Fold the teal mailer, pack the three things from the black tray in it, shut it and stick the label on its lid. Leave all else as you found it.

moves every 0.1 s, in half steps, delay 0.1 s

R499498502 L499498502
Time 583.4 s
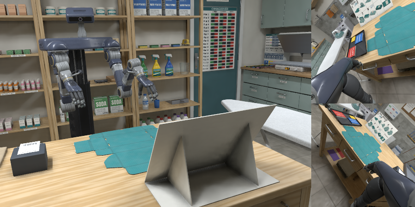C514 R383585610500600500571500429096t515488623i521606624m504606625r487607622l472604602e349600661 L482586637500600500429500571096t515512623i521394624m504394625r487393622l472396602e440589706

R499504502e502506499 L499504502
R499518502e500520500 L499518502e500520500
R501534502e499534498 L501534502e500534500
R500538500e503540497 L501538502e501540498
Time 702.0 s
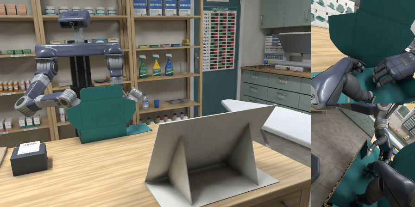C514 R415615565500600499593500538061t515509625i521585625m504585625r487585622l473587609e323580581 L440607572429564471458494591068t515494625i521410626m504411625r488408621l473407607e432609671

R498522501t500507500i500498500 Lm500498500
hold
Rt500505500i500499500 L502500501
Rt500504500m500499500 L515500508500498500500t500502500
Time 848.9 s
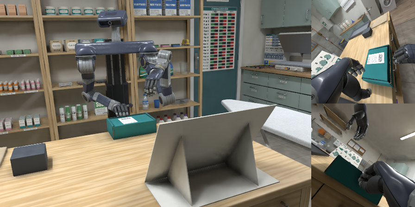C514 R453608600530557424521418447000t515546624i522554626m504551625r487551621l472553609e375593707 L491570596495600493554509583050t515486625i521421625m504420626r488420622l473418609e515591649

hold
R501500502
L496498501
hold
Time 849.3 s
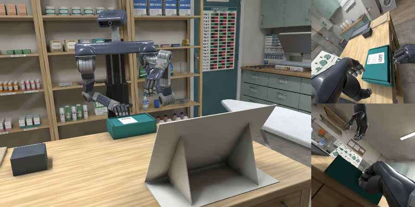C514 R453608600530558424522418447000t515546624i521554626m504551625r487551621l472553609e375593707 L491570595495600493554509584050t515486625i521421625m504420626r488420622l473418609e515591649

hold
hold
R502502493
R506504486
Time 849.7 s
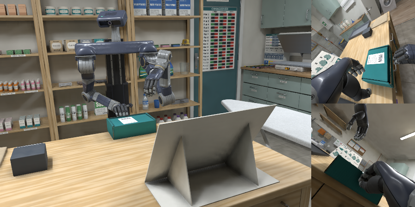C514 R453608600530557424522418447000t515546624i521554626m504551625r487551621l472553609e375593707 L491570595495600493554509584050t515486625i521421625m504420626r488420622l473418609e515591649

R508502483
R508500485
R510500483
R510500476e515516479
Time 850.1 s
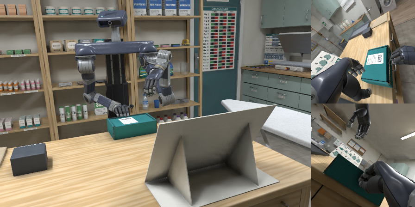C514 R456609596530557424522418447000t515546624i521554626m504551625r487551621l472553609e378595704 L491570595495600493554509584050t515486625i521421625m504420626r488420622l473418609e515591649

R510500475
R508500475
R506500478
R506500484
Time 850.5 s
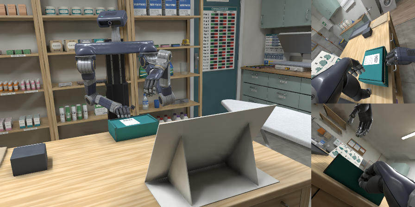C514 R458609590530557424521418447000t515546624i521554626m504551625r487551621l472553609e382598700 L491570595495600493554509584050t515486625i521421625m504420626r488420622l473418609e515591649

R506500490
R505500495
hold
hold
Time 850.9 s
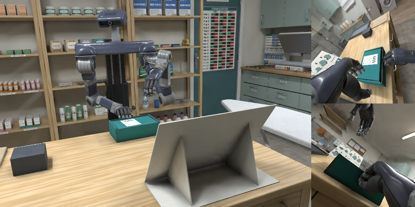C514 R459609588530557424522418447000t515546624i521554626m504551625r487551621l472553609e384600698 L491570595495600493554509584050t515486625i521421625m504420626r488420622l473418609e515591649

hold
hold
R499498502
R497498503
R497498503
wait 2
R493498512t502515493i499490496m500496498
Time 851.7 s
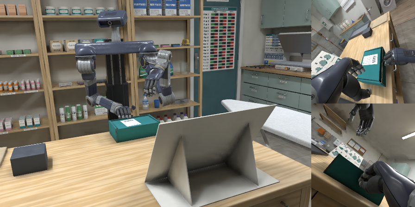C514 R459609588530557424522418447000t515546624i521554626m504551625r487551621l472553609e384599699 L491570595495600493554509584050t515486625i521421625m504420626r488420622l473418609e515591649

R488498524t504524488i499485494m501493497
R484492533t504527485i499483492m501493496
R477484537
R454466536502500501500m500493496
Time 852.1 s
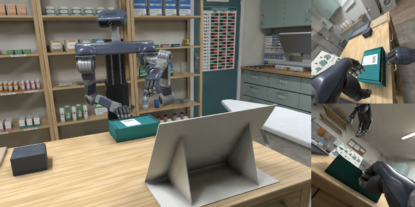C514 R457608593531558424522418447000t515548623i522554626m504550625r487551621l472553609e381597702 L491570595495600493554509584050t515486625i521421625m504420626r488420622l473418609e515591649

R437452528504500501500t504524487
R455466517502500501500i496485493e493464541
R483488507e515480525
Rt504517491i495489495e525488516
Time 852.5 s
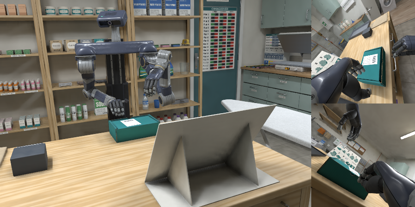C514 R447601599530559425522419445000t515555620i524549624m503550624r487551621l472553609e377589712 L491570595495600493554509584050t515486625i521421625m504420626r488420622l473418609e515591649

Rt503509495i495495498e524490512
Ri496494497e522492511
R482482497502500499500t504502498i499496498m501500500r500503501l500502500
R453452486504500501500t503483506i500510502m500513503r500509501l498510501
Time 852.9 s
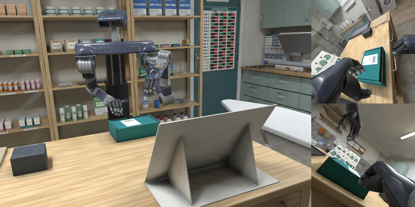C514 R447601598530559425522420445000t513564616i520547623m503546622r487551621l472553609e382586715 L491570595495600493554509584050t515486625i521421625m504420626r488420622l473418609e515591649

R433430481505500503500t500463509i501525504m500526504r500520501l499520501
R428424479505500503500t499456510i501528503m498530504r500523500l500522500
R437434482504500501500m499528504r501516499l501516500
R451452489504500501500t500462510i500522503r500509499l501510499
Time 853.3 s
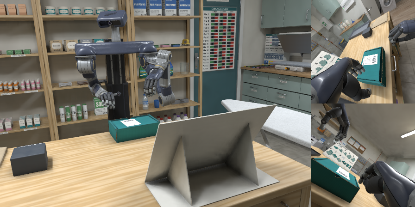C514 R434588594529563427524422442000t513558615i521552623m503560624r487568623l471571611e386583718 L491570595495600493554509584050t515486625i521421625m504420626r488420622l473418609e515591649

R469472494t503483501i499510500m502507500r500506499l501506499
R485488498
hold
R499500502500500500500
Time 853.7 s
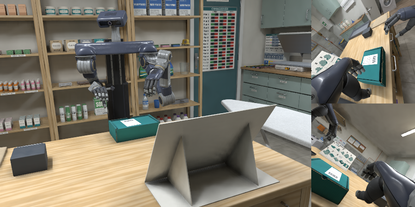C514 R427581592529564429524423440047t515517625i521578626m504579625r487579621l472581609e389584718 L491570595495600493554509584050t515486625i521421625m504420626r488420622l473418609e515591649

R501500502 L499498502
hold
hold
hold
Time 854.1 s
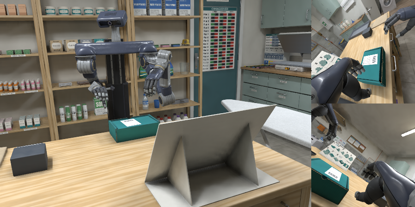C514 R427581592529564429524423440050t515515625i521579626m504579625r487580621l473582609e389584717 L491570595495600493554509584050t515486625i521421625m504420626r488420622l473418609e515591649

hold
hold
hold
hold
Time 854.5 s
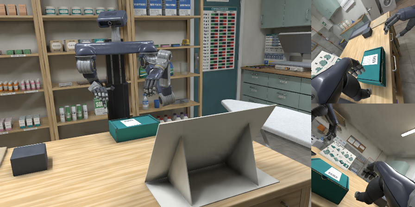C514 R427581592528564429524423440050t515515625i521579626m504579625r487580621l473582609e389584717 L491570595495600493554509584050t515486625i521421625m504420626r488420622l473418609e515591649

hold
hold
hold
hold
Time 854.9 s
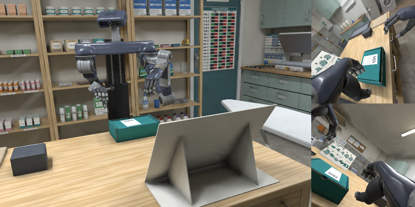C514 R427581592528564429524423440050t515515625i521579626m504579625r487580621l473582609e389584717 L491570595495600493554509584050t515486625i521421625m504420626r488420622l473418609e515591649

done
